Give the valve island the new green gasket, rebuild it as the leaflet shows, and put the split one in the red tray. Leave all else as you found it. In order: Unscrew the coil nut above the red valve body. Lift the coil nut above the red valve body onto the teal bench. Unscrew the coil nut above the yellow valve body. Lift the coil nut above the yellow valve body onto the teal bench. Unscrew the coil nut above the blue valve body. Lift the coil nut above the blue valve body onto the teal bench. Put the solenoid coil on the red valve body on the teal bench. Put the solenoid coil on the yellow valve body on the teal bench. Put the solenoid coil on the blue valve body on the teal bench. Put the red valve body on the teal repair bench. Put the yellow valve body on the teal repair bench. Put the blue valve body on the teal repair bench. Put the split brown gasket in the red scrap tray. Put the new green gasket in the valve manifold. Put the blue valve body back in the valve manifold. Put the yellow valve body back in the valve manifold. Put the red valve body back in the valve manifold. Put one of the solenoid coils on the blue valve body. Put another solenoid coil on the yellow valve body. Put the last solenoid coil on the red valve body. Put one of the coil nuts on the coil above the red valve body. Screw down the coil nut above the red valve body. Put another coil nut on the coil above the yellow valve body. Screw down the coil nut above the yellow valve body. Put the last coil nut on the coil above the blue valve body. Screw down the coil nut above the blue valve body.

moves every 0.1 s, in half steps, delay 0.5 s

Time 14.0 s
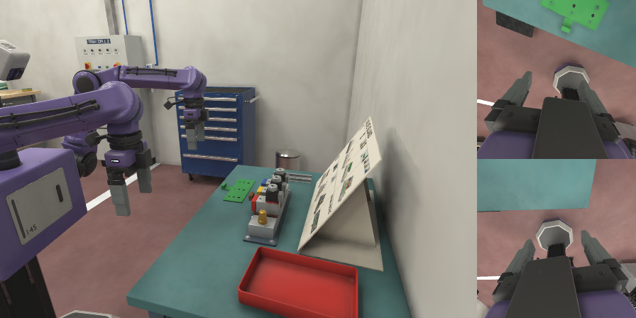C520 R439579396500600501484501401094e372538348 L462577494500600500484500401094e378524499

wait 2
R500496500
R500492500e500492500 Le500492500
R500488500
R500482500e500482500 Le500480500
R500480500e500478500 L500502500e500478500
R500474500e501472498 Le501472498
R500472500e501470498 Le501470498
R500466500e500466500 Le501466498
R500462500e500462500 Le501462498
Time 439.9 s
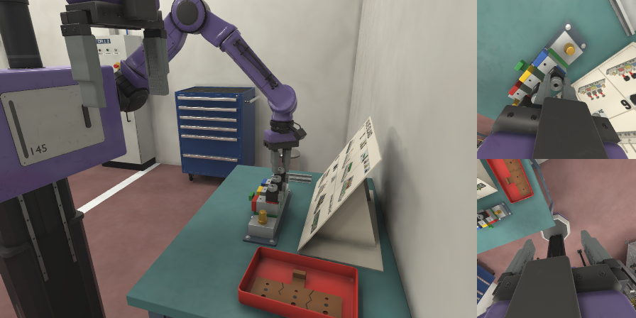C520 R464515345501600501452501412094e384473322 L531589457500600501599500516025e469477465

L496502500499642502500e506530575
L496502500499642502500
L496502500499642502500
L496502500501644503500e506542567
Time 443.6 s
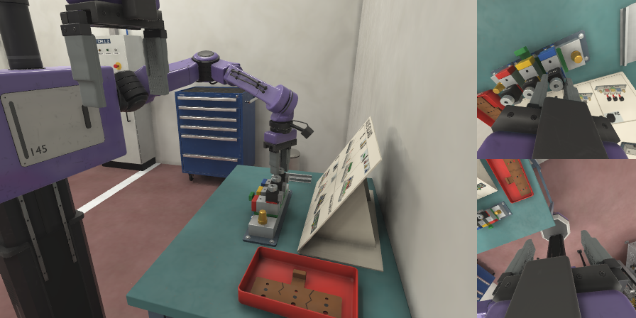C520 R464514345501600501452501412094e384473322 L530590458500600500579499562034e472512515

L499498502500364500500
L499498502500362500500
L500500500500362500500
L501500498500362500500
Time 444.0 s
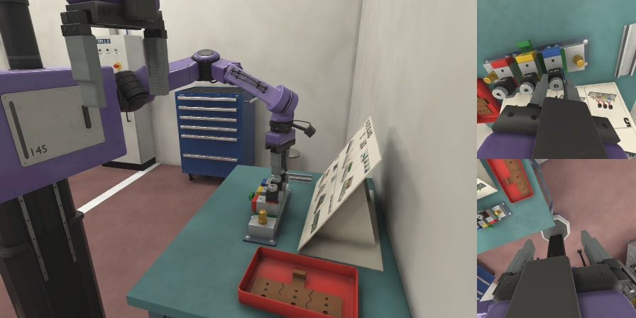C520 R464515345501600501452501412094e384473322 L531590457500600500558500581034e473511514

L498500499500362500500e500472484
L498498499500364500500
L498498499500364500500
L500498500500364500500e500464475
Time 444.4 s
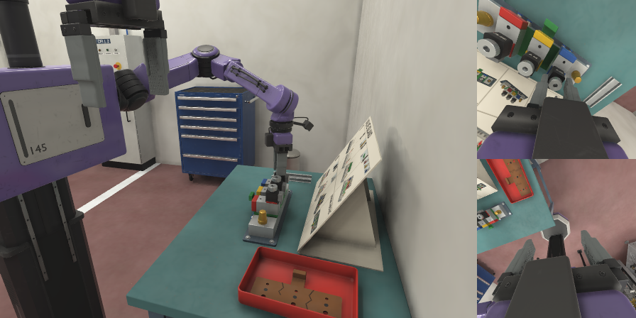C520 R464514345501600501452501412094e384473322 L530590458500600500474500597034e473507512

L500500500500362500500
L500500500500362500500
L500500500500362500500e500460463
L500500500500362500500
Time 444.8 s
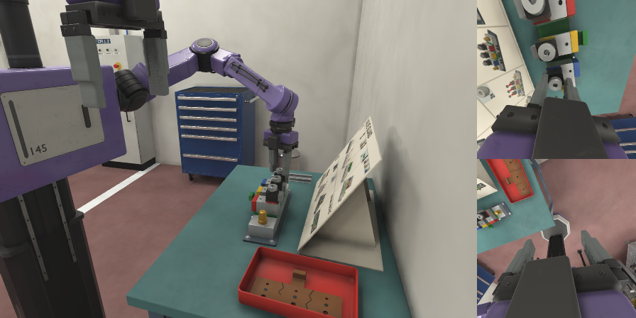C520 R464515345501600501452501412094e384473322 L530590458500600500419500558034e473503510

L502500501500364500500
L502500501500364500500e499460453
L502498501500364500500
L500498500499362502500
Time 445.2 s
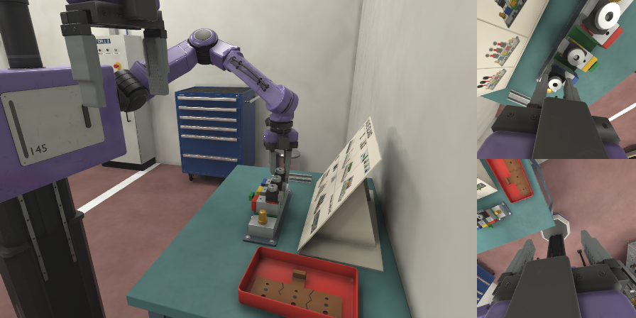C520 R464515345501600501452501412094e384473322 L530590458500600500401500483034e473497506

L500498500500362500500
L500500500500362500500e495468440
L500500500500364500500
L500500500500364500500
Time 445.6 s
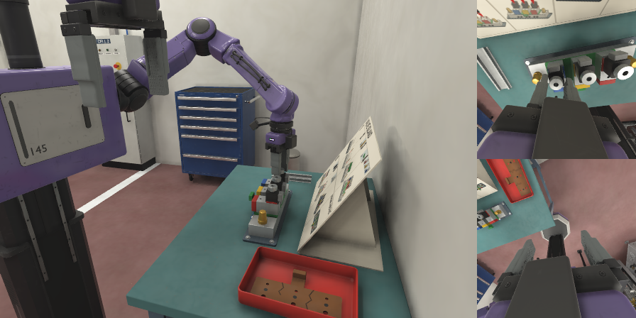C520 R464514345501600501452501412094e384473322 L530590457500600500443500418034e472489498

L500498500500364500500
L500498500500362500500e493480439
L500498500500362500500
L499498502500364500500
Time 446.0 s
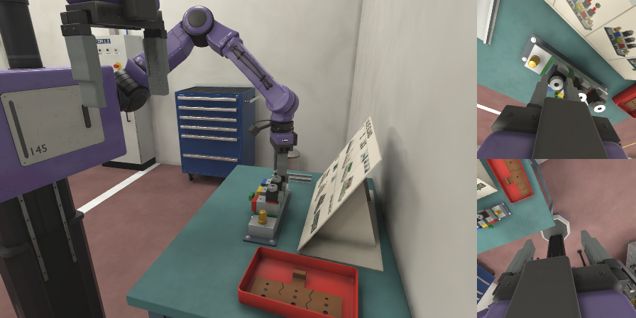C520 R464515345501600501452501412094e384473322 L530590457500600500518500402034e472483488

L500498500500364500500
L500500500500364500500
L500500500500364500500e494498442
L500500500501364498500
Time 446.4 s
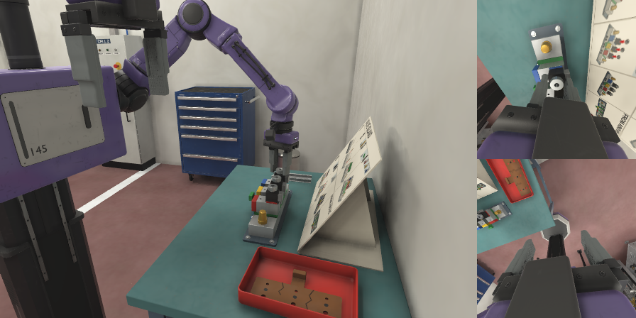C520 R464514345501600501452501412094e384473322 L530590457500600500583500444034e471479477

L500500500501364498500
L500500500500370500500
L500498500500406500500
L500500500
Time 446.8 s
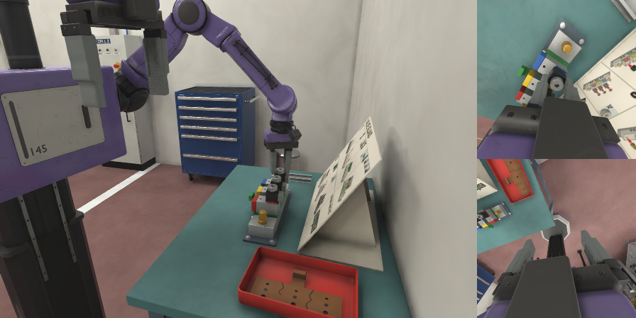C520 R464514345501600501452501412094e384473322 L530590457500600500598500519034e470478467

hold
hold
hold
hold
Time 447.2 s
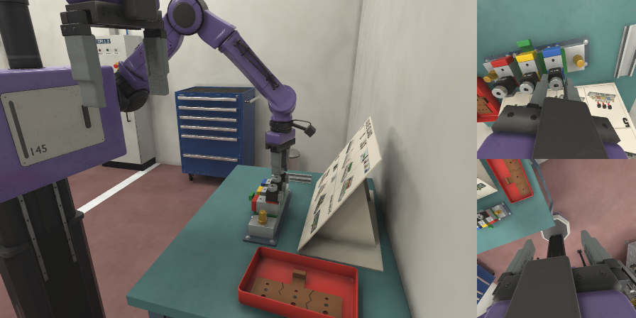C520 R464514345501600501452501412094e384473322 L531590457500600500557500582034e468478457

hold
L500500500500500500493
hold
L500500500500500500493
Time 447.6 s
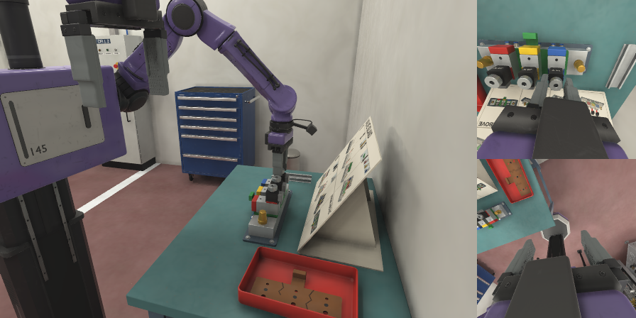C520 R464514345501600501452501412094e384473322 L531590458500600500545500589034e468479454

hold
hold
hold
L500498500500500500493
L500498500500500500504
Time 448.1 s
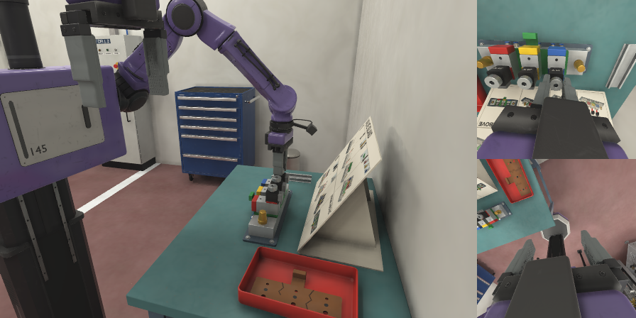C520 R464515345501600501452501412094e384473322 L531590458500600500545500589027e468479454

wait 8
L500498500500516500500
L500500500500536500500
L500500500500572500500
L500500500500604500500
L500502500500626500500
L498502499500636500500
L498502499500640500500
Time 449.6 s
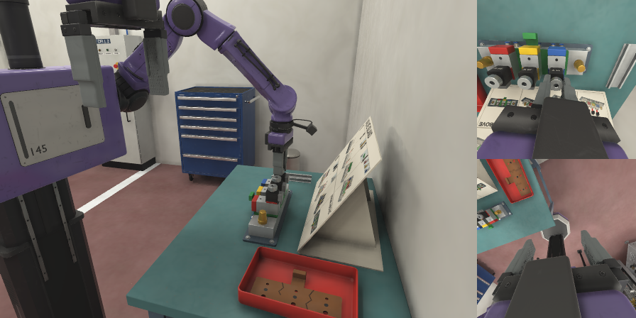C520 R464515345501600501452501412094e384473322 L531590457500600500549500587025e468478455

L498502499500640500500
L498502499499640502500e508506571
L497500498499640502500
L497500498499640502500
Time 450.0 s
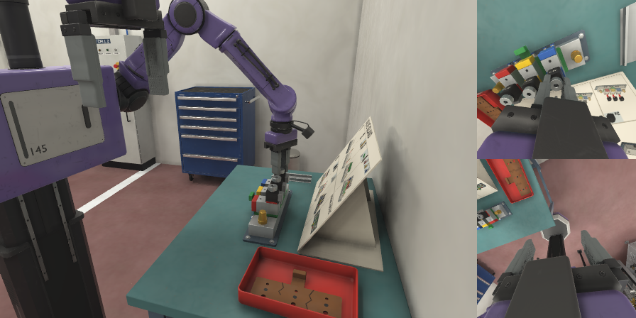C520 R464514345501600501452501412094e384473322 L531590457500600501589500546025e469478462

L497500498499640502500
L497500498499640502500e507524573
L497500498499640502500
L496500500499640502500
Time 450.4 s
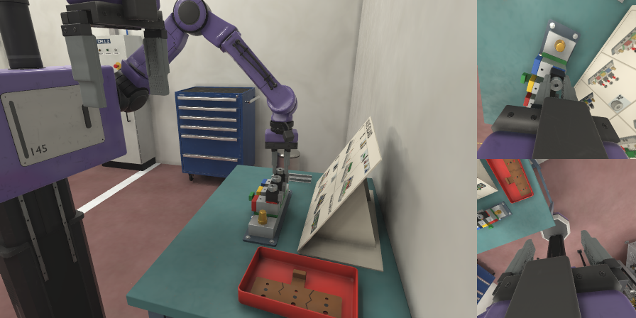C520 R464515345501600501452501412094e384473322 L531590457501600501597499477025e470478469

L496500500499640502500
L496500500501640503500e506538567
L496500500501640503500
L496500500501640503500
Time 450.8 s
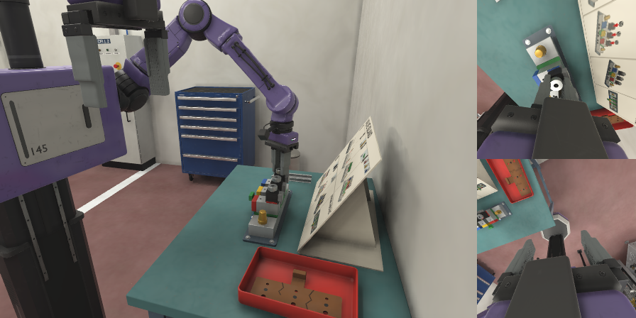C520 R464515345501600501452501412094e384473322 L531590457501600500551500414025e471480480

L495500502499640502500e503546557
L495500502499640502500
L496500503500640500500
L496500503500640500500e500548546
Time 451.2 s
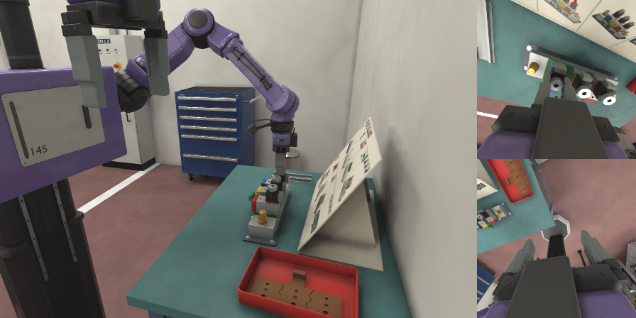C520 R464515345501600501452501412094e384473322 L530590457501600500463500407025e472487494

L496500503500640500500
L496498503500640500500
L498498503500640500500
L498498503500640500500e500540528
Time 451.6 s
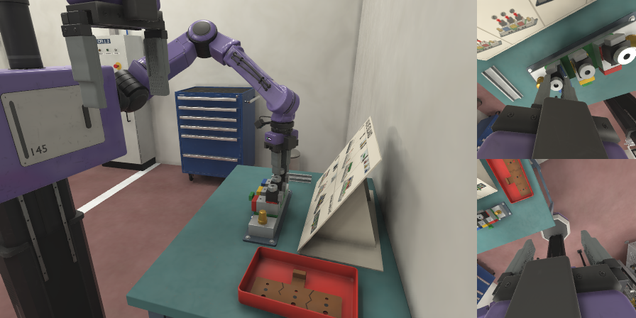C520 R464515345501600501452501412094e384473322 L530590457500600500407500462025e473494502

L498498503500640500500
L498498503500640500500
L498498503500642500500
L498498503500642500500e498530515
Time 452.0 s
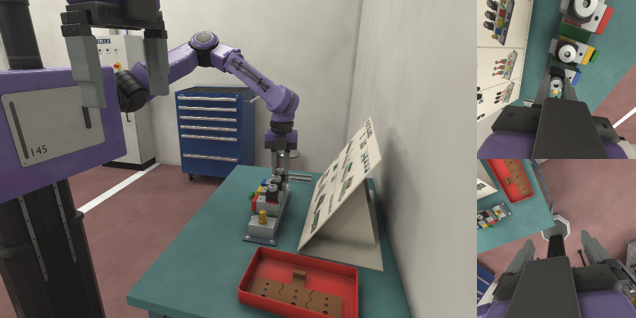C520 R464515345501600501452501412094e384473322 L530590457500600500405500531025e473499507

L498498503500634500500
L498498503500596500500
L498500503500554500500
hold
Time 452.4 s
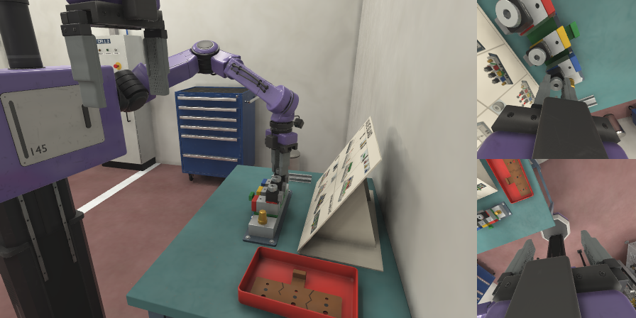C520 R464515345501600501452501412094e384473322 L530590457500600500457500590025e473505511

hold
hold
hold
L499500502502514501500
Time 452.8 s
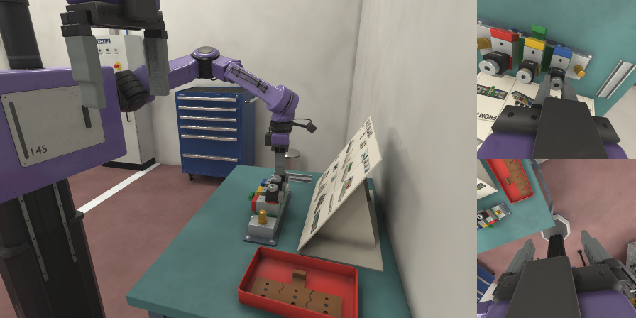C520 R464515345501600501452501412094e384473322 L531590457500600500528500596025e473509513

L499500502502530501500
L499500502502540501500
L499500502500542500500
L499500502500532500500
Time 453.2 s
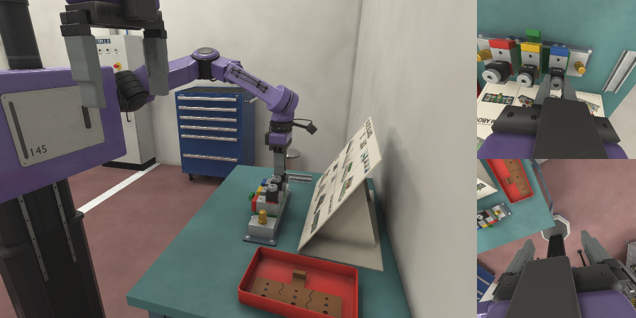C520 R464515345501600501452501412094e384473322 L531590457500600500537500593025e473510514

hold
hold
hold
hold
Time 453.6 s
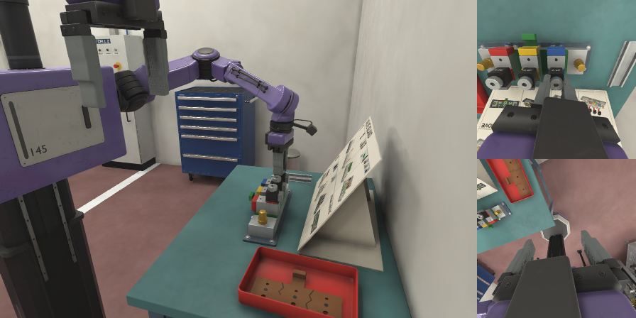C520 R464515345501600501452501412094e384473322 L531590457500600500551500586025e473510513

L499500502500514500500
L500500500500528500500
L500500500500540500500
L500500500500542500500
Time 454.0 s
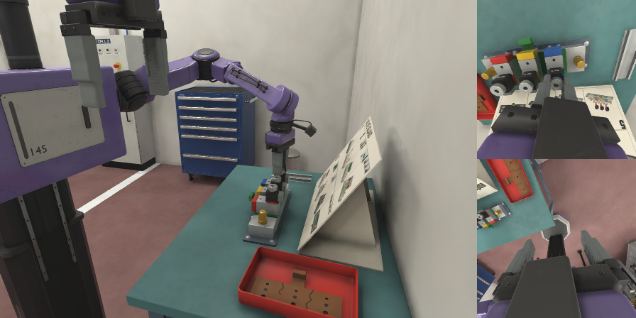C520 R464515345501600501452501412094e384473322 L531590457500600500560500580025e473511514

L497500501500532500500
hold
hold
hold
hold
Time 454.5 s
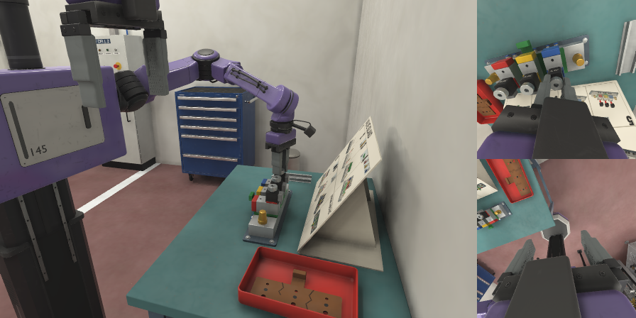C520 R464515345501600501452501412094e384473322 L531590457500600500570500572025e473511514

L498496499
L498492499
hold
hold
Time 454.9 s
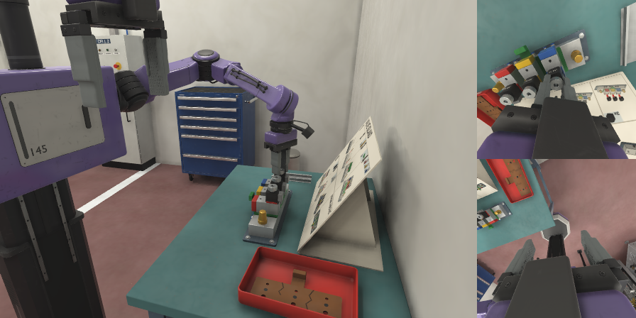C520 R464515345501600501452501412094e384473322 L531590457500600500578500562025e473512514

hold
hold
L500494500500500500516
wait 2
L497500501
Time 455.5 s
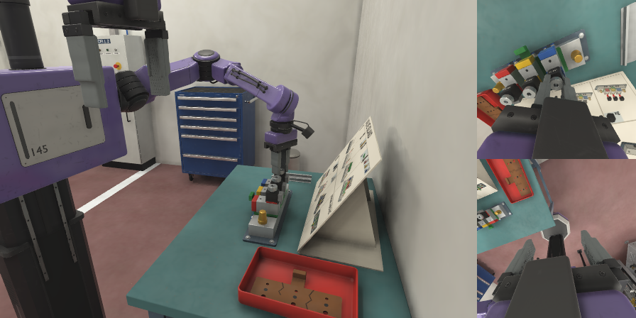C520 R464515345501600501452501412094e384473322 L531590457500600500579500562025e473512514

hold
hold
hold
hold
L498502499
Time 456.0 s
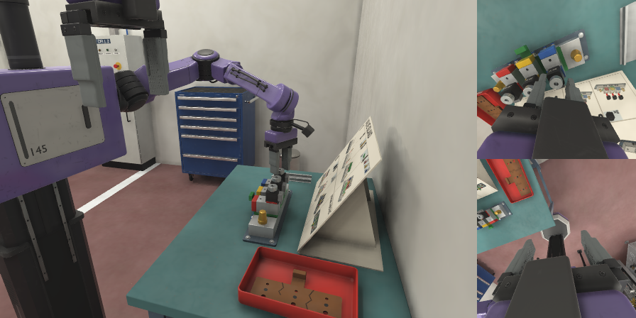C520 R464514345501600501452501412094e384473322 L531589457500600500579500562041e473511514

hold
hold
hold
hold
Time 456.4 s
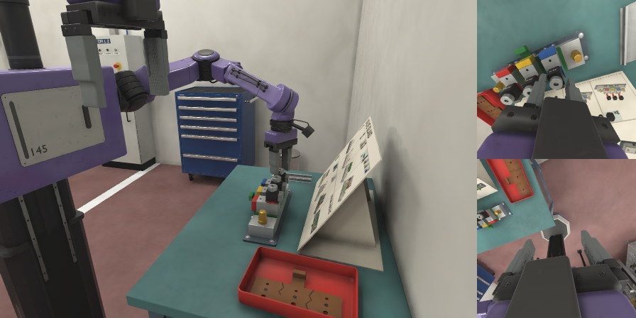C520 R464515345501600501452501412094e384473322 L531589457500600500579500562041e473511514

L498488499
L498476499
L500464500
L499456502500498500540e494496506
L499450502500480500540
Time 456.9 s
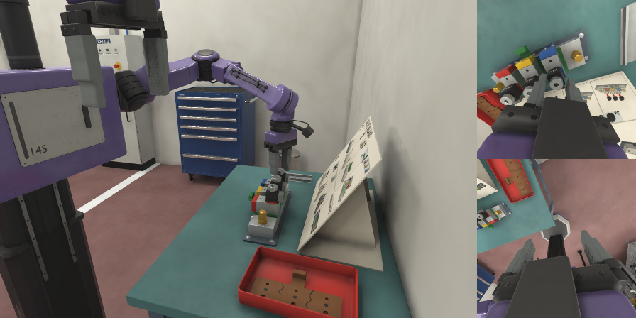C520 R464515345501600501452501412094e384473322 L531589457500600500579500562041e473511514

L497450501500456500540
L495450502502428501514
L490452501502410501500
L485454503500398500500e487478507
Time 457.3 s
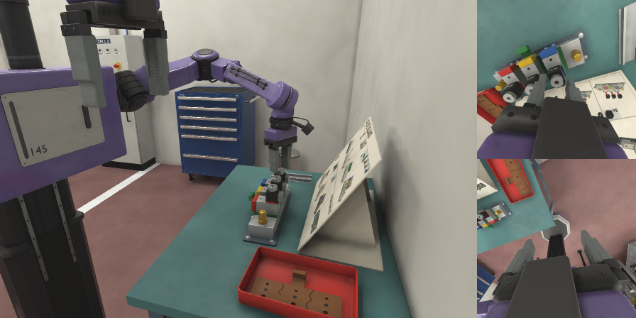C520 R464515345501600501452501412094e384473322 L531586457500600500579500562041e472511515

L477456503500394500500
L470460504500392500500
L464466503499394502500
L460472505499394502500e476488519
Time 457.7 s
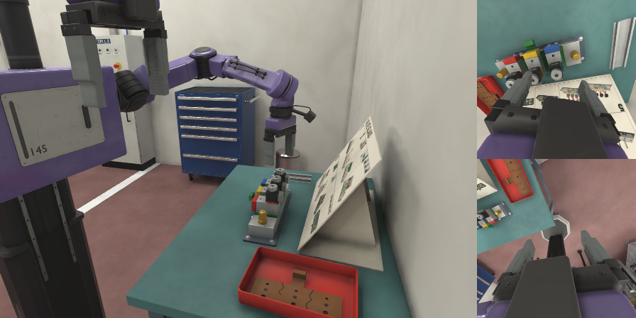C520 R464515345501600501452501412094e384473322 L530578458500600500564500577094e471509516

L456478505501392503500e476496523
L453484506502392501500e480518528
L452488503502392501500e482542531
L452492503502394501500e486562533
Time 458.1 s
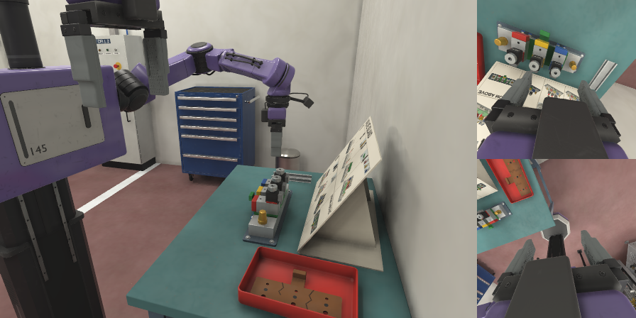C520 R464515345501600501452501412094e384473322 L527571458500600500510500599094e468505517

L452492503499394502500e488570530
L453494506499392502500e487568527
L452496508500392500500
L449498508502392501500
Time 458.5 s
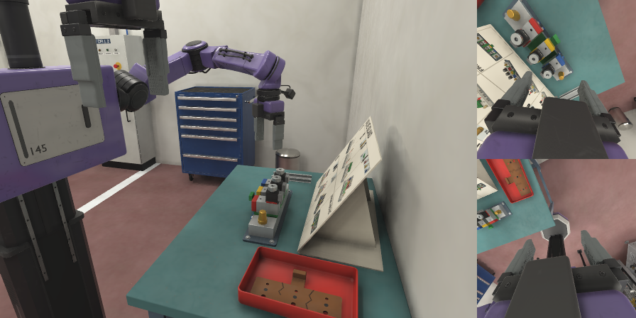C520 R464514345501600501452501412094e384473322 L520567459500600500451500587094e464504521

L449496508502392501500
L450496507501392503500
L450496507499392502500
Re498500499 L453496506499392502500e481538513
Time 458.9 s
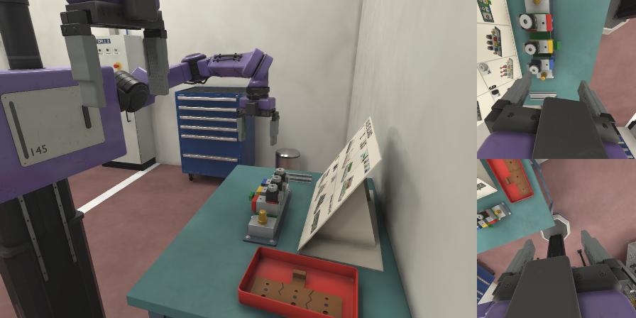C520 R464514345501600501452501412094e384473322 L512565460500600499410500543094e461515527

L453496506502394501500
L452496508502396501500
L455496507502402501500
L460496505500414500500
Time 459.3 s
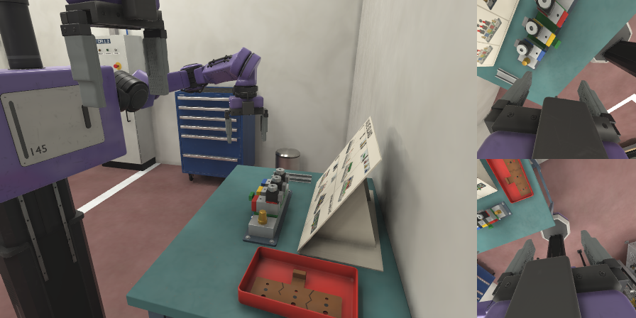C520 R464514345501600501452501412094e384473322 L503565461500600499402500482094e458524530

L468496505499430502500
L480498503499456502500
hold
L497500501
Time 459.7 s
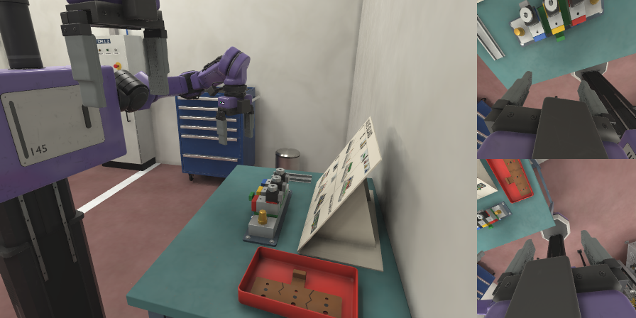C520 R464514345501600501452501412094e384473322 L496564462500600500430500429094e455530532

hold
hold
hold
hold
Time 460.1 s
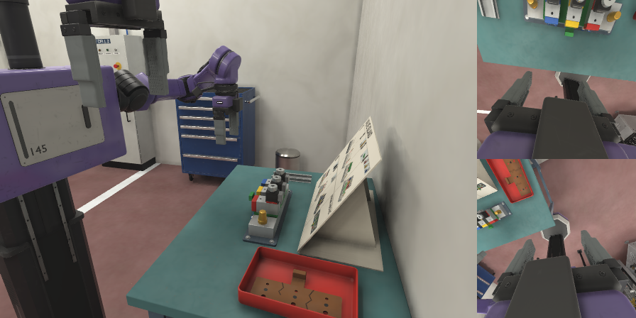C520 R464514345501600501452501412094e384473322 L490563463501600499466500406094e452533534

hold
hold
hold
hold
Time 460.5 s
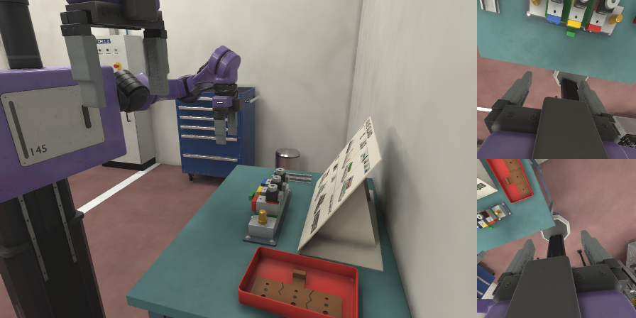C520 R464515345501600501452501412094e384473322 L490563463500600499469499405094e452533534

hold
hold
hold
hold
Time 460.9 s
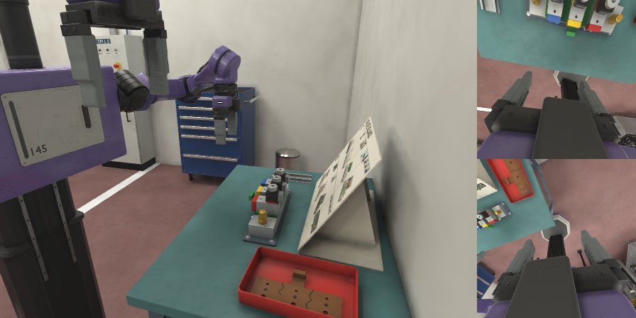C520 R464515345501600501452501412094e384473322 L489563463500600499469499405094e452533534

done
